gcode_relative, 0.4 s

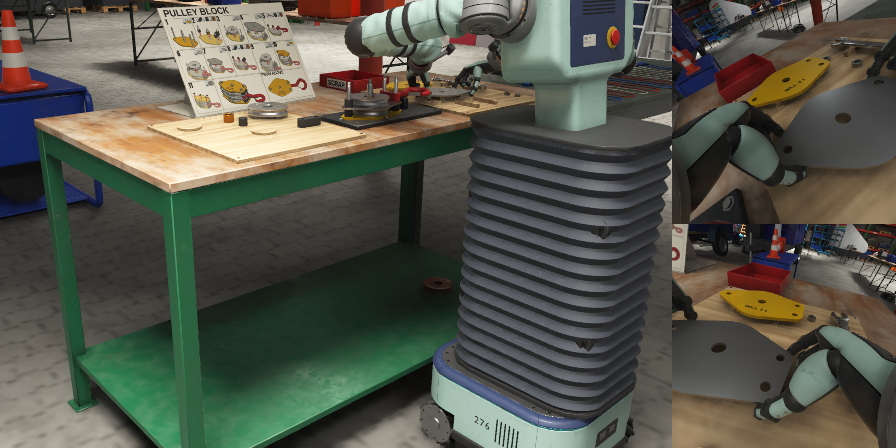R 479 -230 872, 9 56 -82, 99 -16 0, 45, tips 10 -1 104, 12 78 105, 5 36 58. L 501 -77 874, -6 -40 -91, -99 15 0, 25, tips 11 -14 104, 12 -66 106, 5 -36 62. Base. Camera -866 1477 1248, 70 -62 -35, -66 -75 1

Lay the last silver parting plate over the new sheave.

T1 G91 G1 X0.2 Y0.4 Z5.0 A0.0 B0.0 C0.0 S30.2
T2 G91 G1 X0.5 Y-0.2 Z5.5 A0.0 B0.0 C0.0 S9.5
T2 M100 (thumb) 1.5 0.1 0.0
T2 M100 (index) 0.4 1.1 -1.0
